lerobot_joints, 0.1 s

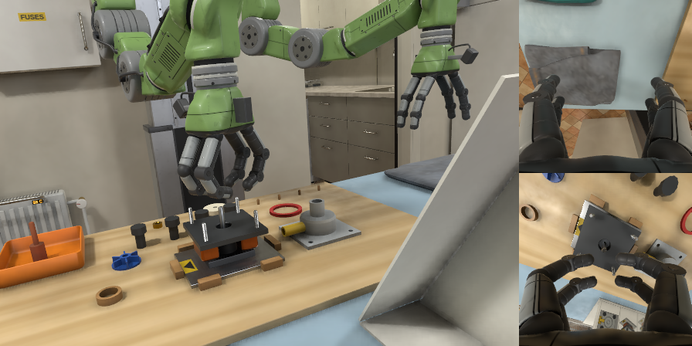R joints -8 24 21 66 123 144 14, 587 -128 118, 0 0 -100, -45 89 0, 27, tips 18 -22 130, 18 21 131, -18 21 131, -18 -20 130. L joints 25 -8 70 50 122 145 -173, 478 386 153, 0 0 -100, 0 -100 0, 126, tips 18 74 147, 18 -74 147, -18 -74 147, -18 74 147. Torso joints 807. Base. Camera 1091 -290 280, -89 38 -25, 41 91 -9
{"right_j1.pos": -7.9, "right_j2.pos": 23.5, "right_j3.pos": 21.2, "right_j4.pos": 66.2, "right_j5.pos": 123.0, "right_j6.pos": 143.9, "right_j7.pos": 14.2, "right_grip.pos": 21, "right_thumb_x.pos": 18.0, "right_thumb_y.pos": -21.8, "right_thumb_z.pos": 130.4, "right_index_x.pos": 18.4, "right_index_y.pos": 21.3, "right_index_z.pos": 130.8, "right_middle_x.pos": -18.4, "right_middle_y.pos": 20.9, "right_middle_z.pos": 130.8, "right_ring_x.pos": -18.4, "right_ring_y.pos": -20.5, "right_ring_z.pos": 130.3, "left_j1.pos": 25.4, "left_j2.pos": -8.4, "left_j3.pos": 69.9, "left_j4.pos": 49.7, "left_j5.pos": 122.4, "left_j6.pos": 144.9, "left_j7.pos": -173.1, "left_grip.pos": 100, "left_thumb_x.pos": 18.4, "left_thumb_y.pos": 74.0, "left_thumb_z.pos": 146.6, "left_index_x.pos": 18.4, "left_index_y.pos": -74.1, "left_index_z.pos": 146.5, "left_middle_x.pos": -18.4, "left_middle_y.pos": -74.1, "left_middle_z.pos": 146.5, "left_ring_x.pos": -18.4, "left_ring_y.pos": 74.1, "left_ring_z.pos": 146.5, "t1.pos": 807.1, "forward.pos": 0.0, "left.pos": 0.0, "turn_left.pos": 0.0}

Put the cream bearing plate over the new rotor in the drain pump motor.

{"right_j1.pos": -8.6, "right_j2.pos": 18.2, "right_j3.pos": 26.0, "right_j4.pos": 69.1, "right_j5.pos": 118.7, "right_j6.pos": 149.3, "right_j7.pos": 10.6, "right_grip.pos": 29, "right_thumb_x.pos": 18.0, "right_thumb_y.pos": -28.8, "right_thumb_z.pos": 131.4, "right_index_x.pos": 18.4, "right_index_y.pos": 29.3, "right_index_z.pos": 130.8, "right_middle_x.pos": -18.4, "right_middle_y.pos": 28.9, "right_middle_z.pos": 130.8, "right_ring_x.pos": -18.4, "right_ring_y.pos": -28.5, "right_ring_z.pos": 131.2, "left_j1.pos": 25.5, "left_j2.pos": -8.6, "left_j3.pos": 70.1, "left_j4.pos": 49.9, "left_j5.pos": 122.3, "left_j6.pos": 144.9, "left_j7.pos": -173.2, "left_grip.pos": 100, "left_thumb_x.pos": 18.4, "left_thumb_y.pos": 74.0, "left_thumb_z.pos": 146.6, "left_index_x.pos": 18.4, "left_index_y.pos": -74.1, "left_index_z.pos": 146.5, "left_middle_x.pos": -18.4, "left_middle_y.pos": -74.1, "left_middle_z.pos": 146.5, "left_ring_x.pos": -18.4, "left_ring_y.pos": 74.1, "left_ring_z.pos": 146.5, "t1.pos": 807.1, "forward.pos": 0.0, "left.pos": 0.0, "turn_left.pos": 0.0}
